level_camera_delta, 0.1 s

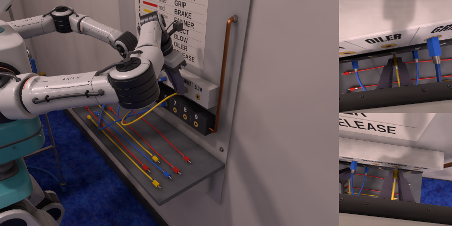R 40 440 862, 33 91 25, 60 0 -80, 14. L -69 549 1006, 29 93 21, 59 0 -81, 14. Camera 687, 0 53 85, 100 -1 0

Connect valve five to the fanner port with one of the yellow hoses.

R503499502500500500486 L504499503501500499486
